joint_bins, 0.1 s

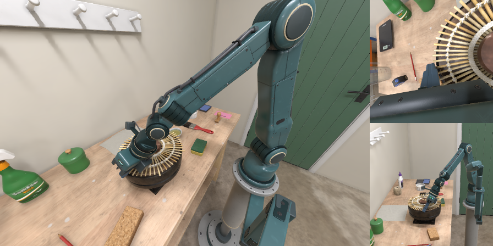R joints -46 15 119 5 10 -138, 363 339 152, 46 36 -81, 11 -93 -35, 0. Camera 70 427 505, 46 -69 -56, -83 -56 0

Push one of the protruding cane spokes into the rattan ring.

128 128 128 128 128 128 0
